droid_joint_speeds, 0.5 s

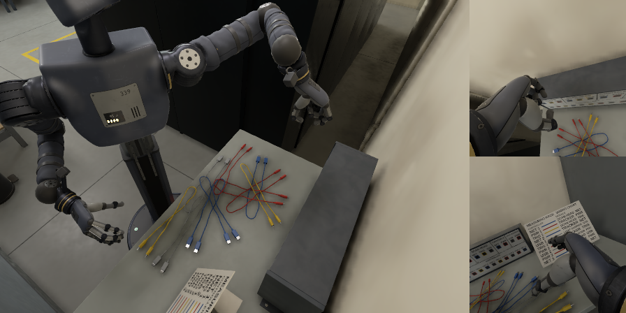R joints -43 7 9 138 74 -43 -2, 315 -116 242, 22 86 -46, 97 -14 20, 96, tips 15 -12 123, 21 106 124, 4 106 125, -13 107 122, -28 104 102. L joints 51 107 -33 128 76 -85 82, 385 474 466, 9 -9 -99, -60 -80 2, 17, tips 17 -24 107, 17 -69 108, 6 -44 74, -10 -40 66, -21 -39 60. Torso joints 881. Base. Camera 777 26 979, -56 30 -77, 44 90 3

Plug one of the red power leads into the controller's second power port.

[0.00, 0.00, 0.00, 0.00, 0.00, 0.00, 0.00, 0.00, 0.000, 0.000, 0.000, 0.000, 0.000, 0.000, 0.000, 0.000, 0.000, 0.000, 0.000, 0.000, 0.000, 0.000, 0.000, -0.40, -0.42, -0.42, 0.08, -0.81, -0.11, 1.40, 0.87, 0.000, -0.001, -0.001, 0.001, 0.010, -0.001, 0.000, 0.001, 0.000, 0.000, 0.000, -0.001, 0.001, -0.002, -0.001, 0.000, 0.000, 0.000, 0.000]
